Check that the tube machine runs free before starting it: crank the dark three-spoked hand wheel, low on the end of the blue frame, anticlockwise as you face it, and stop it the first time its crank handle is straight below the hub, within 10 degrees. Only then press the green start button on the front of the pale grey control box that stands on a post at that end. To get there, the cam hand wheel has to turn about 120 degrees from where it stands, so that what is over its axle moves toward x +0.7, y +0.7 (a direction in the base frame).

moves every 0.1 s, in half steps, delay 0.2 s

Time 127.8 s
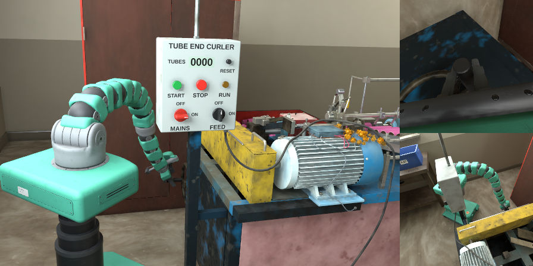C517 R474715697540583539476468592022e439603652

R506548473496500500500
R505548467497500499500
R507546462495502498500
R509540455493502499500
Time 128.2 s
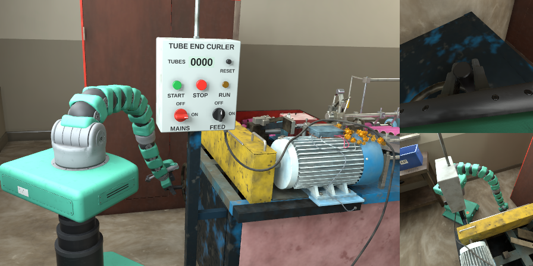C517 R475725692540583538476470592021e440612651

R509532455496500500500
R510530448496500500500
R512526442
R511520445497500499500
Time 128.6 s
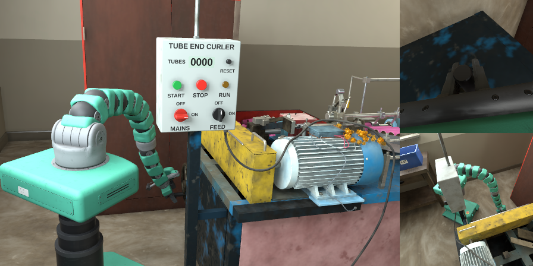C517 R477732684542585533476475594021e442618648

R511514450496500500500
R509508459
R506506469498500501500
R504504479
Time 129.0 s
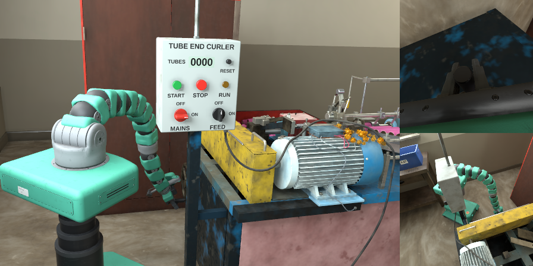C517 R479735675542585532475477594022e445619645

hold
hold
R500498500500500500500
hold
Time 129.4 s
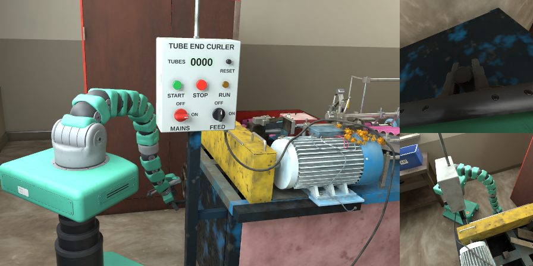C517 R480735674542585531476478594021e446619645

hold
hold
hold
hold
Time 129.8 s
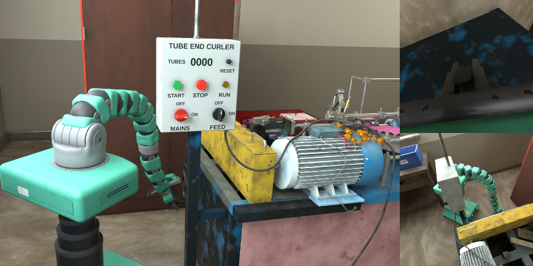C517 R480735674542585531476478594021e446619645

hold
hold
R500498500500500500528
hold
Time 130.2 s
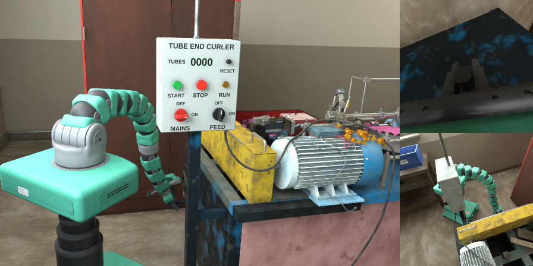C517 R480735674542585531476478594021e446619645

hold
hold
hold
R493484490
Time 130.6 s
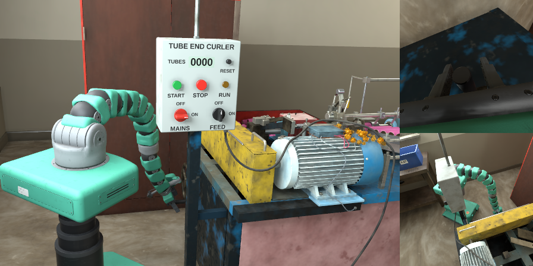C517 R480735674542585531475478594049e446619645

R485464480
R479440476498498501500
R478416479498496501500
R479402481496494502500
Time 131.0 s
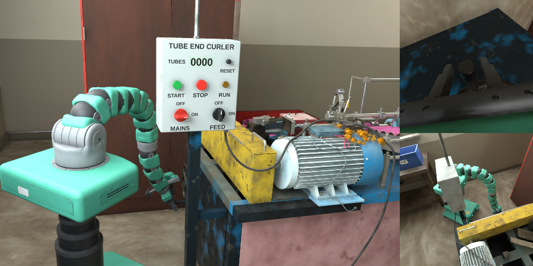C517 R477728671542585531475478594049e445611645

R482394484496492502500
R485392485496490502500
R488392483496490502500
R488392483496490502500
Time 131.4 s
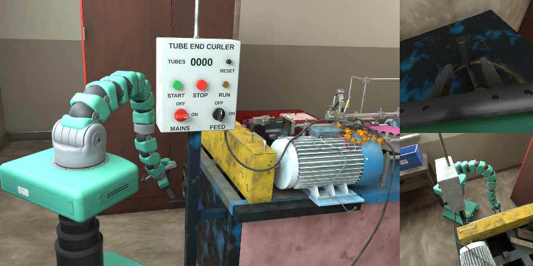C517 R473706667539586533468478592049e442589644

R491390484496488502500
R492390482496488502500
R492392482494488502500
R491392480494488502500
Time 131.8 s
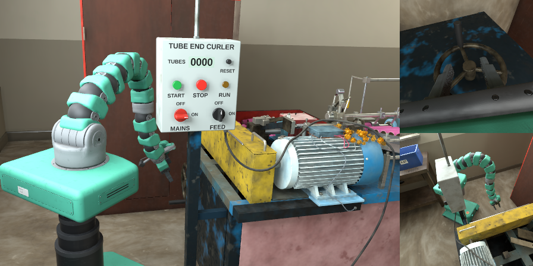C517 R470682662535587536460479589049e441565638

R490392478497488503497
R489390474497488503500
R492392475498488505491
R489394470498488505500
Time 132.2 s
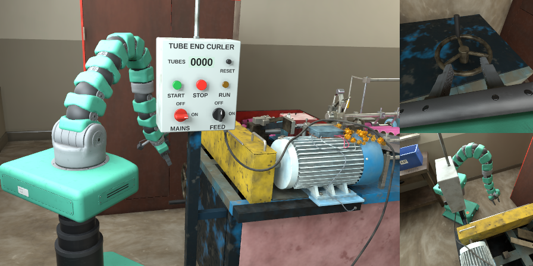C517 R468659657530588537452480586047e442541627

R488396468498488505492
R486392469500488504500
R484394463499488507491
R483398460499488507500
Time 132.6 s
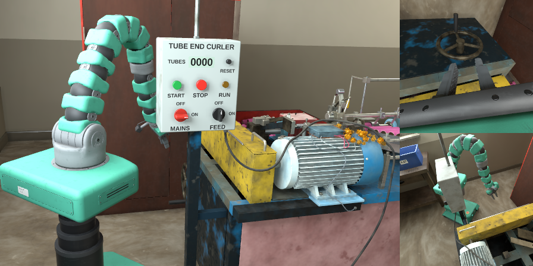C517 R465636650523589540445478581032e442519609

R481400456500488504491
R482400453500488504500
R479400452501488506494
R479404452501488506500
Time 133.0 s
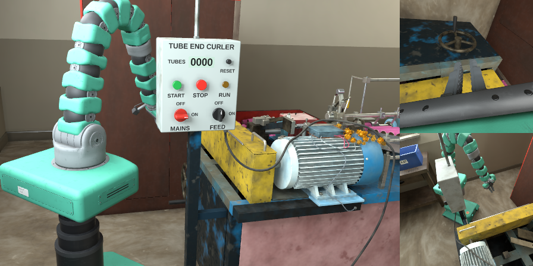C517 R461614641517589542439476576014e440501588

R478404449500488504493
R474406446499488503500
R471408443499488503500
R469412439501488502500
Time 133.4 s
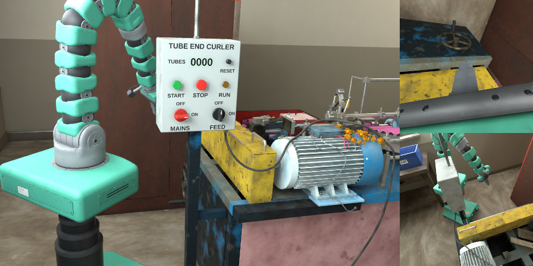C517 R456594629511589544433473570000e435488564

R469414437500490500500
R467418434499490498500
R463422431499488498500
R463426429501488497500
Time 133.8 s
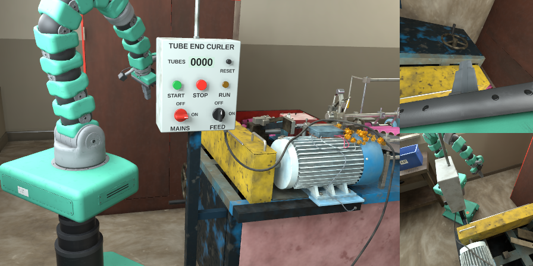C517 R449576615509588546428473564000e424481540

R464428426500488496500e446498395
R465432424499490494500e441506399
R467434418499490492500
R469438413497488493500
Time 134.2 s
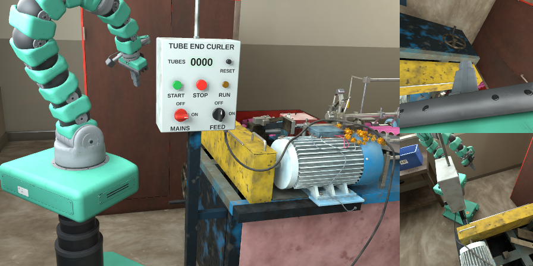C517 R441560599509587548422476557000e410481516

R472442410497488493500
R477450412497490493500
R485458419495492493500
R494462422496492495500
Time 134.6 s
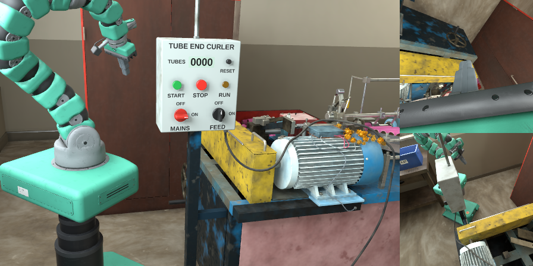C517 R435548580512586549416482551000e393488497

R502464414496490495500
R509466405495490493500e469532463
R522470401495490493500e467512479
R531474401496490495500
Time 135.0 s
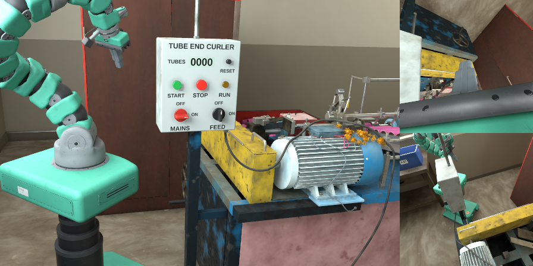C517 R435539561513586549412488545000e385498487

R543478403497490497500e488476498
R552486408498488496500e489460516
R562490417502488495500e515468504
R569496418506488493500e536474493
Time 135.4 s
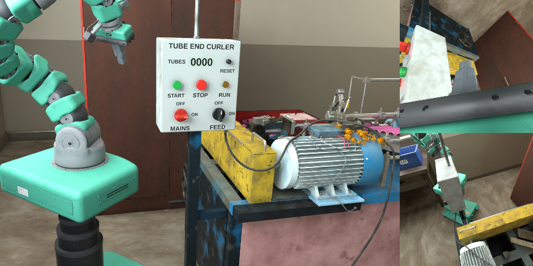C517 R444535540512585551408491538000e383497484

R575504432512490493500e550484485
R579512442518488492500e561492480
R581516452522488490500e569500474
R579520466524490490500e572508471
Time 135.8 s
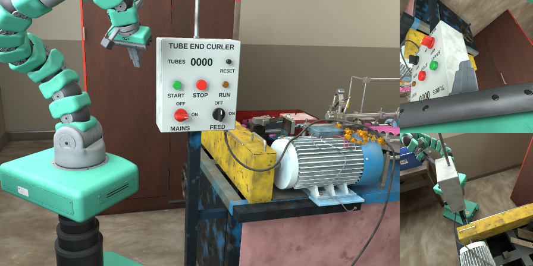C517 R460536524511578562404491527000e394494480

R581526476526492489500e577512471
R583532486526492491500e582514473
R575530496520494491500e576510480
R561526504512498493500e558504492
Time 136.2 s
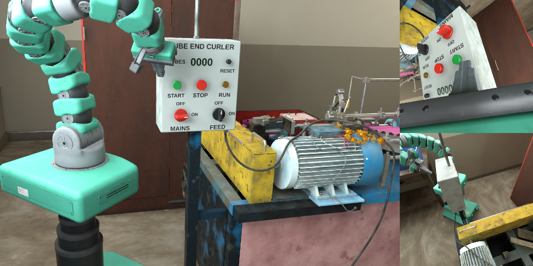C517 R478542519509563577402493517000e412497474

R534516509505500496500e533500501
Re510498502
R502496499
hold
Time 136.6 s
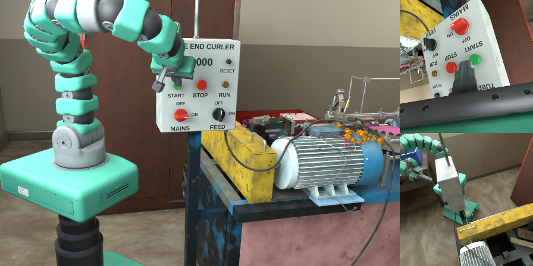C517 R486547520509557581401494515000e421497473

hold
R500502511500502500500
R501512528
R502520540500502500500
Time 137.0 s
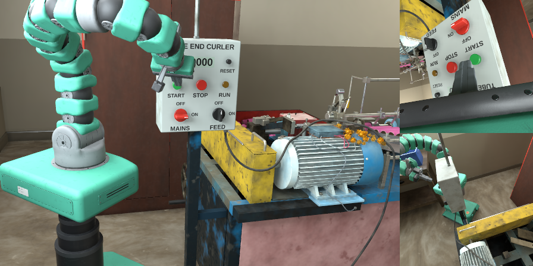C517 R487547521510558581401494516000e421497473

R500522546502504499500
R499518542
R495508535
R496502526
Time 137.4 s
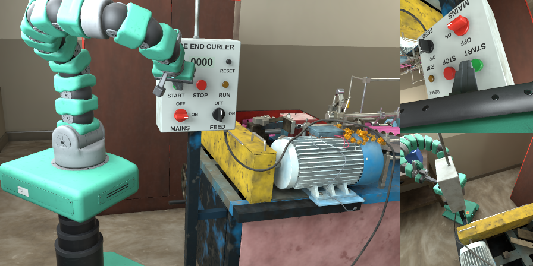C517 R487552530512557581402495518000e420500475

R495498518
R496498515
R496498515
R497498512
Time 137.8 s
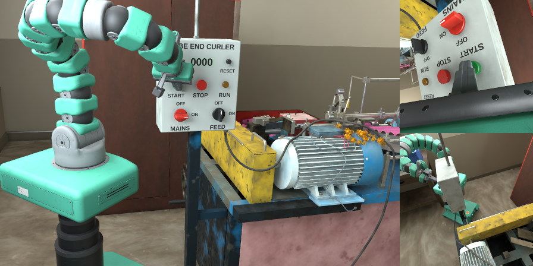C517 R486553535513557581402495519000e419500477

hold
R499498498
R504498479501498502514
R507498460501500502509e512498486
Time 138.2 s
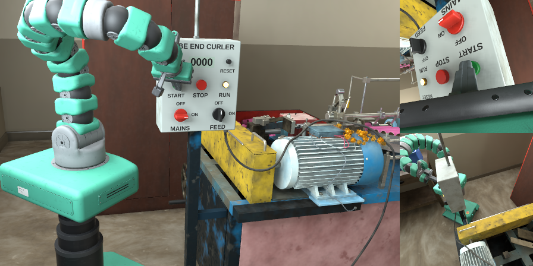C517 R486553535513557581402495519000e419500477

R511500445500500500540
R512500436500500500540
R511502439500500500540
R508502448498500501540
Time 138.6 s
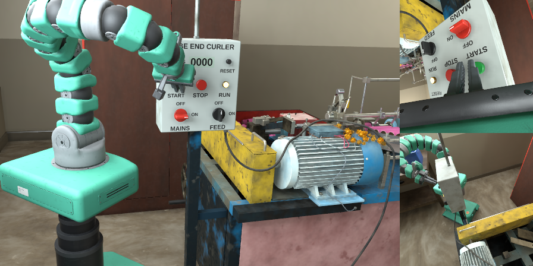C517 R488553523512557581402494519034e421500472

R507502460498500501540
R503502477498500501540
R500500489500500500529
hold
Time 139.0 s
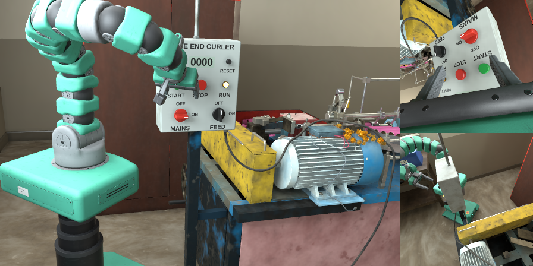C517 R489554514512557581402494519089e423502469

hold
hold
hold
hold
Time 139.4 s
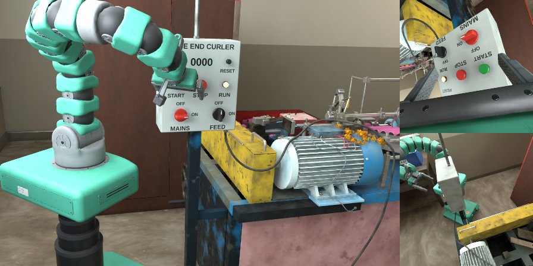C517 R489554514512557581402494519110e423502469

hold
hold
hold
hold
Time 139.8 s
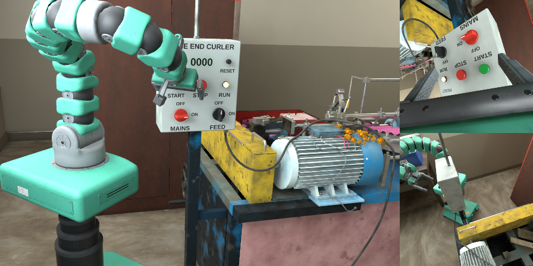C517 R489554514512557581402494519110e423502469

hold
hold
hold
hold
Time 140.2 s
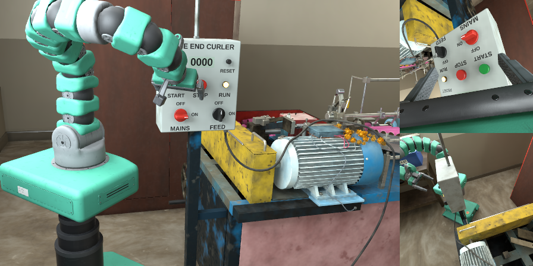C517 R489554514512557581402494519110e423502469

hold
hold
hold
hold
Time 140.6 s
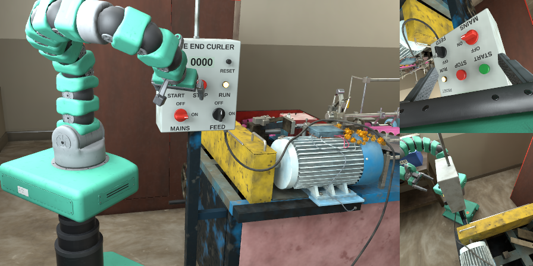C517 R489554514512557581402494519110e423502469

hold
hold
hold
hold
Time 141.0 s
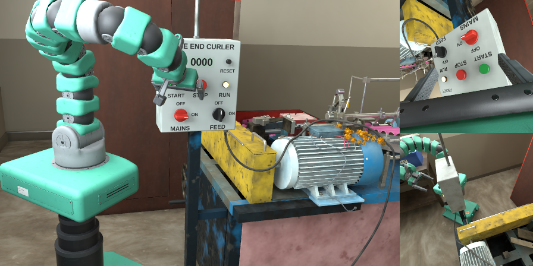C517 R489554514512557581402494519110e423502469

hold
hold
hold
hold
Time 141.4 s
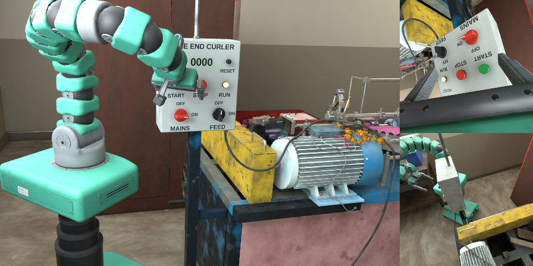C517 R489554514512557581402494519110e423502469

hold
hold
hold
hold
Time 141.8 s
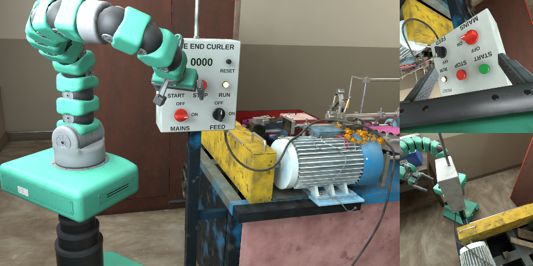C517 R489554514512557581402494519110e423502469

hold
hold
hold
hold
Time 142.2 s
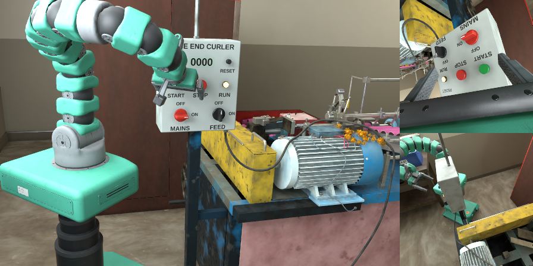C517 R489554514512557581402494519110e423502469

done
